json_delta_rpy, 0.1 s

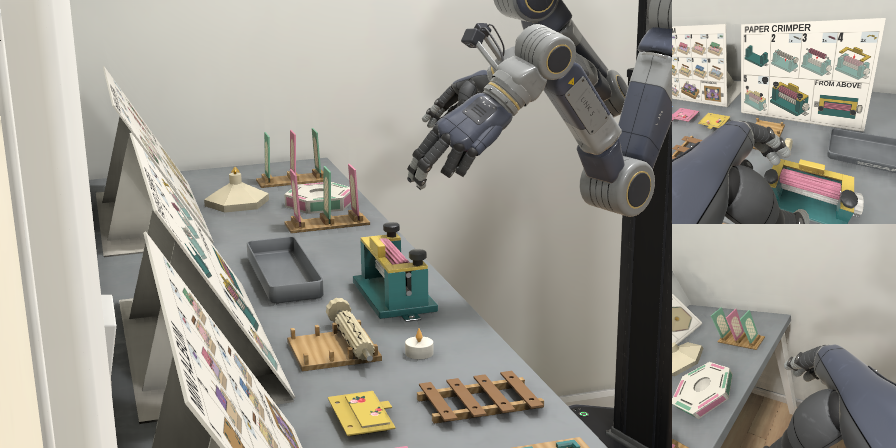R 262 -240 149, 67 -11 -74, -21 -98 -4, 96, tips 15 -12 123, 21 106 124, 4 106 125, -13 107 122, -28 104 102. L 568 195 195, 19 -46 -87, -94 -35 -2, 60, tips 15 -10 124, 24 -85 126, 6 -84 125, -10 -40 66, -21 -39 60. Base. Camera 1459 1535 630, -45 -84 -30, -87 48 -4

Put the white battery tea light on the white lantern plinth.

{"left": {"position": {"x": 13.8, "y": 16.6, "z": -11.0}, "rotation": {"roll": 1.7, "pitch": 0.8, "yaw": 0.8}, "grip": 0.59, "thumb": {"thumb_x": 0.0, "thumb_y": -5.6, "thumb_z": 0.0}, "index": {"index_x": 0.0, "index_y": 3.8, "index_z": 1.0}, "middle": {"middle_x": 0.0, "middle_y": 2.9, "middle_z": 0.0}, "ring": {"ring_x": 0.0, "ring_y": 0.3, "ring_z": -1.2}, "little": {"little_x": -0.7, "little_y": -0.8, "little_z": -1.5}}}
